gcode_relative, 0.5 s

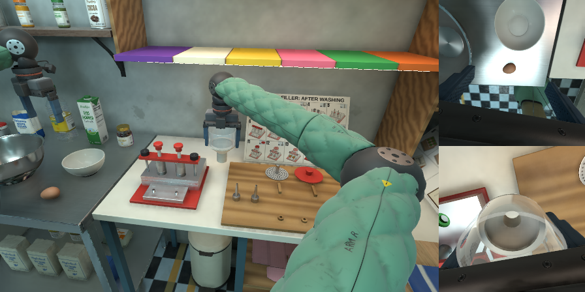R 900 -64 153, 0 -1 -100, 19 -98 0, 100. L 674 459 271, 0 0 -100, 0 -100 0, 110. Base. Camera 202 -290 551, 83 28 -49, 32 -95 1

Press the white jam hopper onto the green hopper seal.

T1 G91 G1 X-14.9 Y115.4 Z0.6 A0.1 B0.0 C0.0 S90.0
